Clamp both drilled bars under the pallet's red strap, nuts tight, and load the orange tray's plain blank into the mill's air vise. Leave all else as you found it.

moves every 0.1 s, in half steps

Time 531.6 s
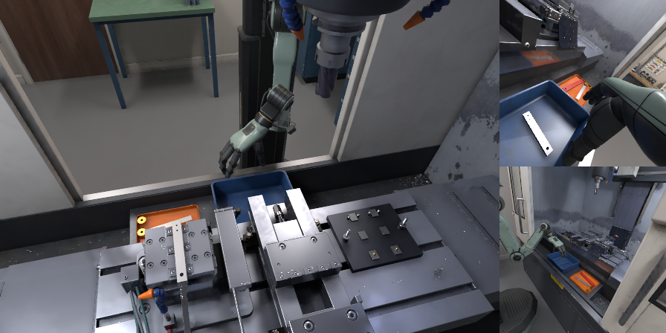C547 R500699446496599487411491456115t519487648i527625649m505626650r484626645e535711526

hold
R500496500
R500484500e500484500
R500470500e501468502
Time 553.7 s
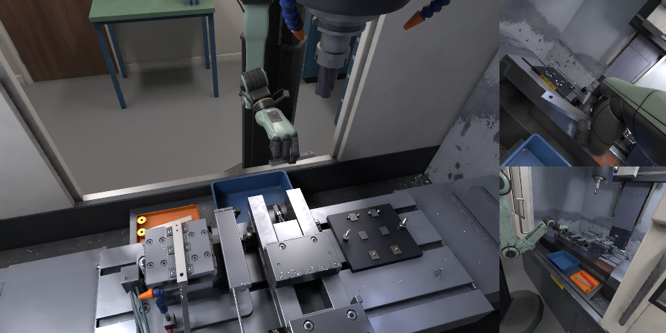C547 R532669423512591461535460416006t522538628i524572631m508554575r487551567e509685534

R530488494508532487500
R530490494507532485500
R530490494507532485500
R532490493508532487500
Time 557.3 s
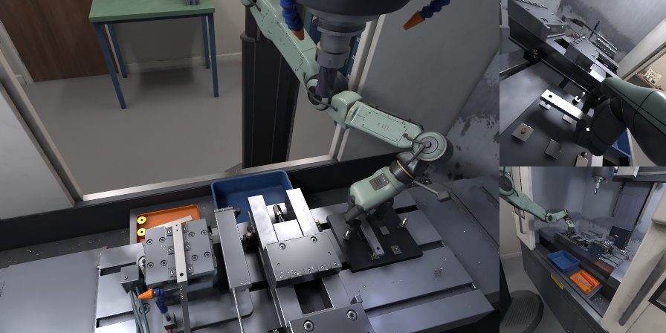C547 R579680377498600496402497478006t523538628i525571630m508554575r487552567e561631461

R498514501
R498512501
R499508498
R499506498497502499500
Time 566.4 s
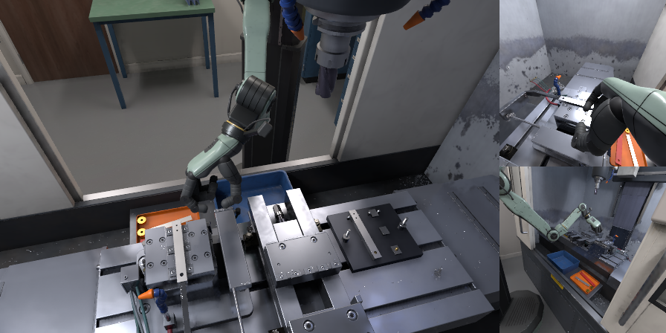C547 R484642359513584448403500476015t522532629i523580630m508552590r487548580e507655462

R407502457507500503500
R418508462509502503500
R435514469512502504500
R463520482512500504500
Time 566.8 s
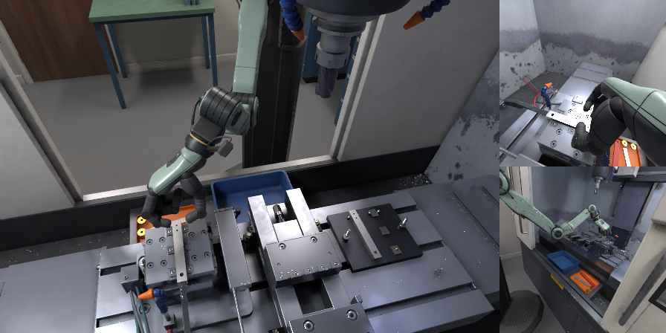C547 R465644351511589456403501477015t522532629i523580630m508552590r487548580e498647456

R487520492509500503500
R499512498
hold
hold
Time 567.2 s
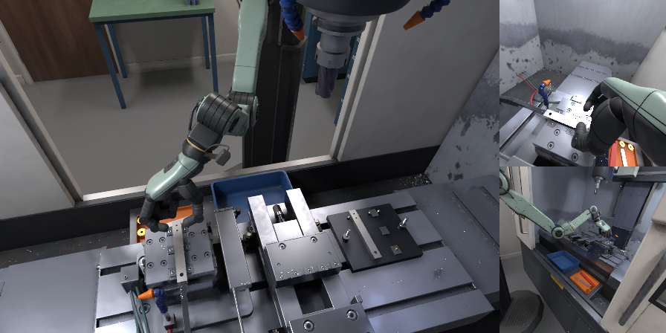C547 R464646350510590459403501477015t522532629i523580630m508552590r487548580e497645455

hold
R499514498501500502500
R498528497
R498542497
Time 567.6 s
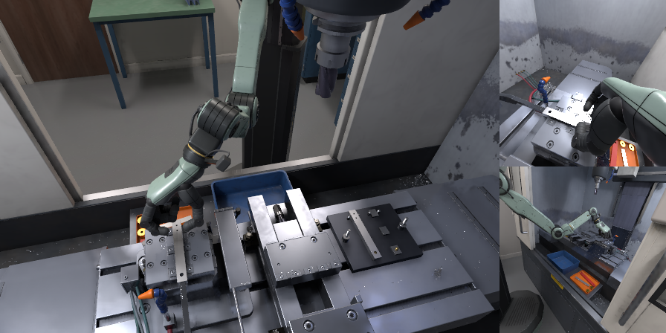C547 R464651350510591459403500477015t522532629i523580630m508552590r487548580e497646455

R497548499
R497540499
R500530500
R500514500
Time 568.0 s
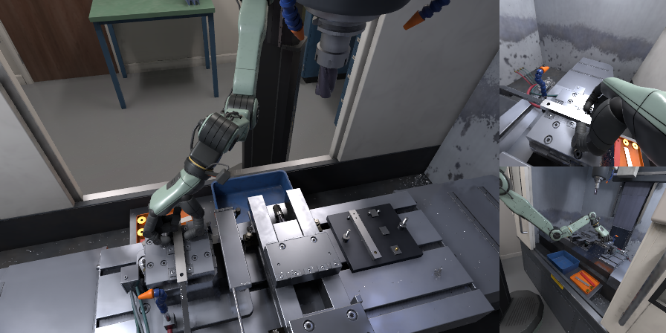C547 R463659350510591459403500477015t522532629i523580630m508552590r487548580e498650458

R501506502
hold
hold
Rt500502500i500498500
Rt500505500i501495500
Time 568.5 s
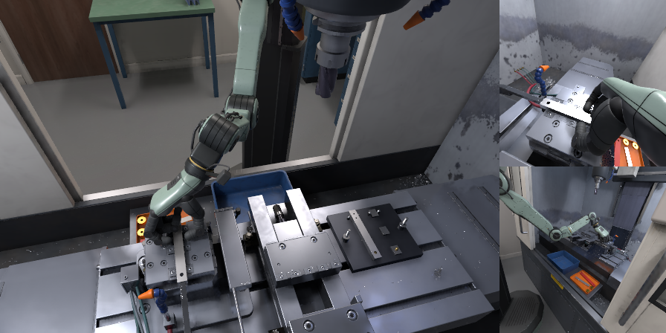C547 R463659350510591459403500477014t522533629i523579631m508552590r487548580e498650459

hold
Ri501495500
Ri500495500
Rt500501500i500495500
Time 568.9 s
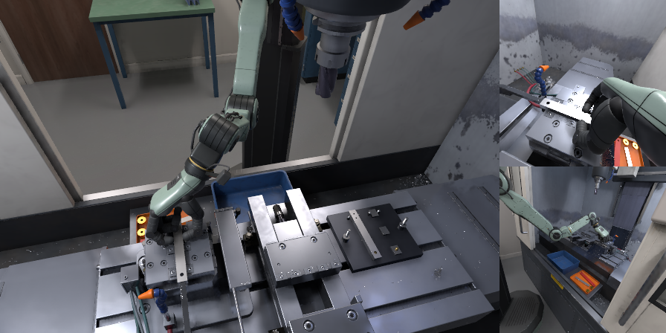C547 R463659350510591459403500477007t522537629i524574631m508552590r487548580e498650459

Rt500498499i500499499
R500500500t501503498i501497498m500500498r500500498
Rt501508496i502493496m500499496r500500496
Rt501511495i502490495
Rm500500496r500500496
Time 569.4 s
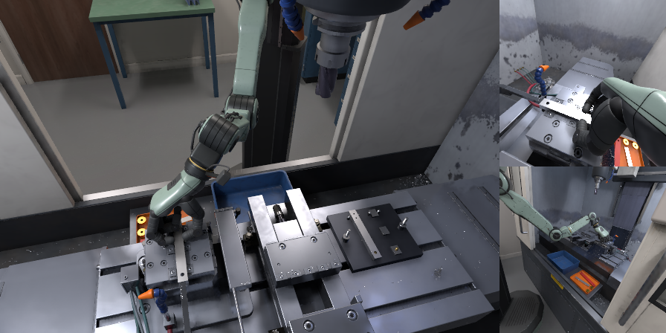C547 R463659350510591459403500477005t523538628i525572630m508551586r487548576e498650459

Rt501510496i502489495m500500496r500500497
Rm500500496r500500497
R500498500i501489495m500500496r500501497
R502496499m500500496r500501497
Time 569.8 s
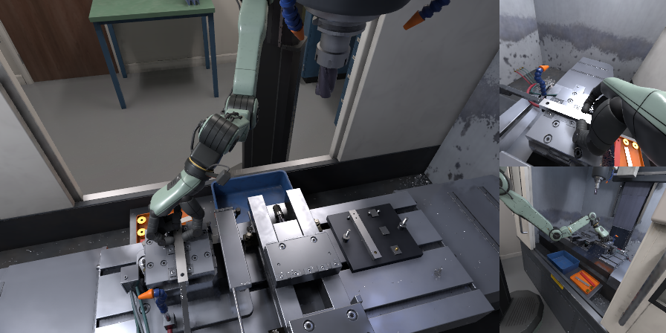C547 R463659350510591459403500477005t523538628i525572630m508552581r487549572e498650459

hold
Rm500501497r500501497
hold
hold
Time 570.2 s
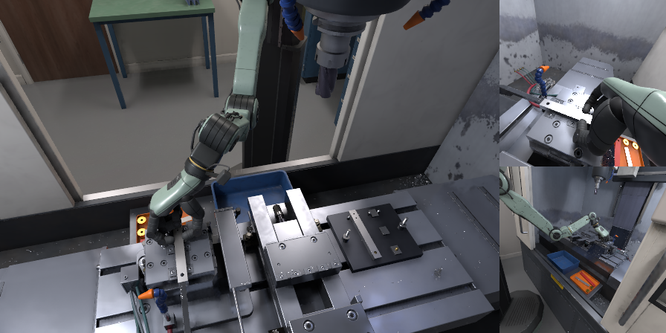C547 R463659350510591459403500477005t523538628i524572630m508553577r487550569e498650458

R501484502m500501498r500502499
R505466504497500499500
R520450515494500499500
R536444528491500497500
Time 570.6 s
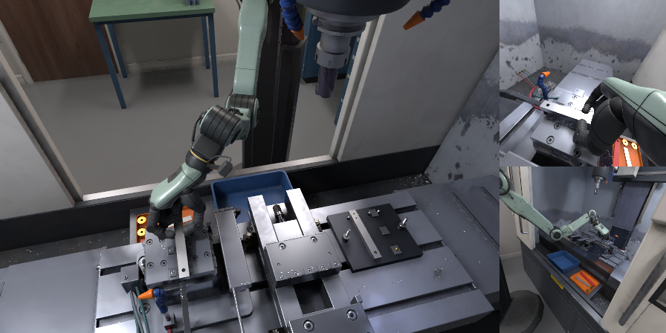C547 R465652351510590457403500477006t523538628i524572631m508554575r487552568e498650458

R547446536488500496500
R547454536488500496500
R536464528492500498500
R525476519494500499500
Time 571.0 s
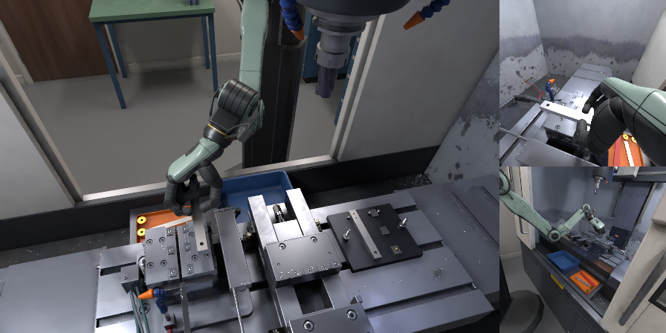C547 R475642358511585449403499477006t523538628i524572631m508554575r487552568e503653461

R514490510
hold
hold
hold
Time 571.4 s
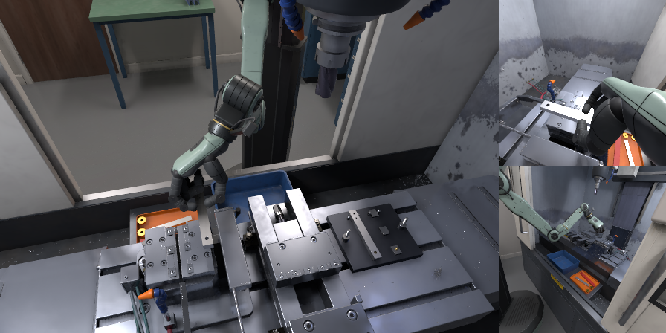C547 R477641359512585448403500477006t523538628i524572631m508554575r487552568e504654461

R516498506499500498500
R535498515496500498500
R556500525494500499500
R572500531494500499500
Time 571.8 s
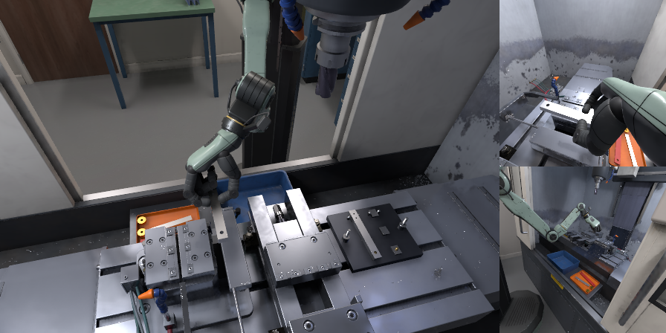C547 R486641363513583446403500477006t523538628i524572631m508554575r487552568e507656464

R586500533494500499500
R593502536493500497500
R597502535493500497500
R599504534496500498500
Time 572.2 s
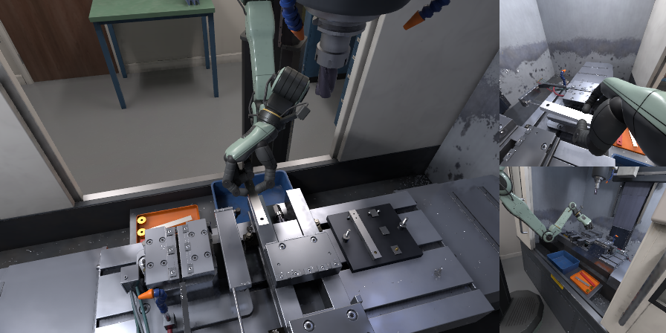C547 R507641370514580442403500477006t523538628i524572631m508554575r487552568e518661470

R598506530497500499500
R600510526497500499500
R601510523
R600510521500500500500
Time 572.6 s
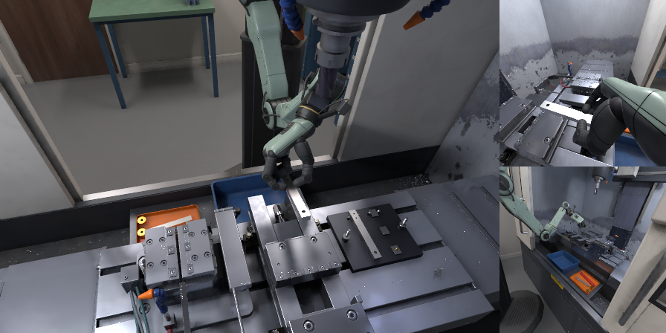C547 R529643375513579440402500478006t523538628i524572631m508554575r487552568e529663475

R602512517t500510496i502488494
R600514514
R600516511501500502500
R601518508504500502500
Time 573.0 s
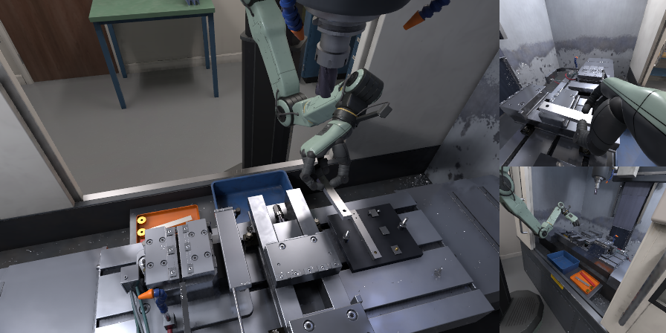C547 R552646378512579440402498478006t522538628i524572631m508554575r487552568e541661478

R601518506506500501500
R600518504504500502500
R600520504504500502500
R598522505506498501500
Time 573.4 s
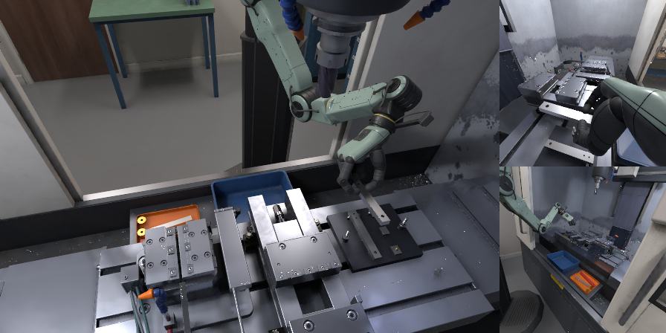C547 R575651378510582443402497479006t522538628i524572631m508554575r487552568e552656478

R597530506508498502500
R589542506511500502500
R568560507515500504500
R545576505518498505500
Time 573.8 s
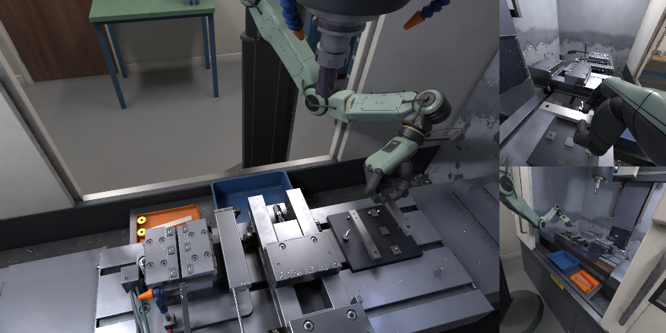C547 R592663380507587452402496479006t522538628i524572631m508554575r487552568e562648477

R524578503514498503500
R509570503509498499500
R502554503
R499538503502500499500
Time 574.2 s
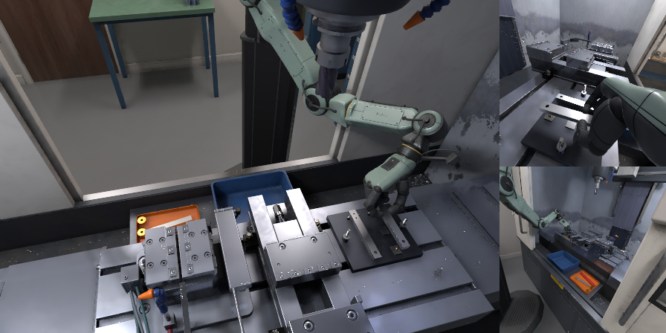C547 R594677381507590457402497478006t522538628i524572631m508554575r487552568e563648477

R500520500
hold
hold
R498498501
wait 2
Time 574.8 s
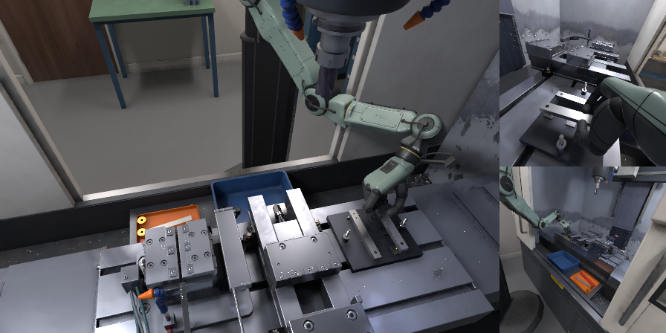C547 R594679380507590457402497478006t522538628i524572631m508554575r487552568e563648477

R498500501
hold
hold
hold
R502506503499502498500
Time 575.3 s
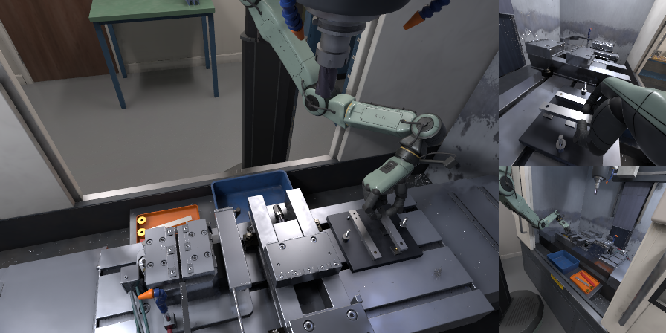C547 R594679381507590457402497478006t522538628i524572631m508554575r487552568e562649477

R503514505499504498500
R502514503500504500500
R500508500500504500500
R499506498
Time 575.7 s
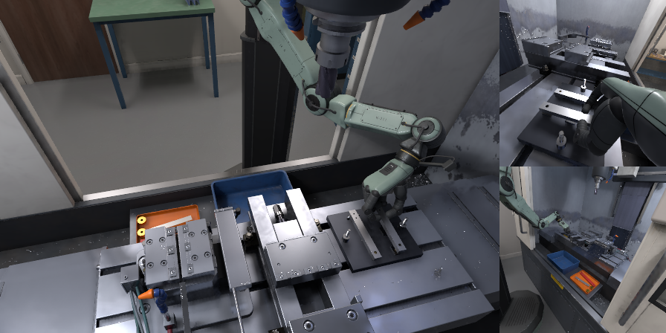C547 R595682381506590456402497481006t522538628i524572631m508554575r487552568e563648477

R499504498499502498500
R499504498
R498506501500498500500
R498506501
